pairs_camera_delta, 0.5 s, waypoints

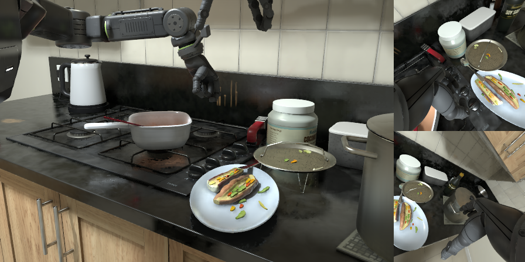R 54 -167 579, 0 96 28, 99 -4 16, 81, tips 13 -10 103, 18 89 104, 3 89 105, -11 90 102, -24 88 86. L 23 -75 922, -6 97 -25, -66 -23 -72, 14, tips 14 -20 90, 14 -58 91, 5 -37 62, -9 -34 55, -18 -33 50. Camera 1285, 0 -96 -28

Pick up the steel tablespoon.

R: position x=+0 y=+0 z=+0 rotation rx=+0.1 ry=+0.0 rz=+0.0 | L: position x=+40 y=+60 z=-8 rotation rx=+12.6 ry=-33.9 rz=-7.3 grip=+1 thumb thumb_x=+0 thumb_y=+0 thumb_z=+0 index index_x=-1 index_y=-1 index_z=+0 middle middle_x=+0 middle_y=+0 middle_z=+0 ring ring_x=+0 ring_y=+0 ring_z=+1 little little_x=+0 little_y=+0 little_z=+0
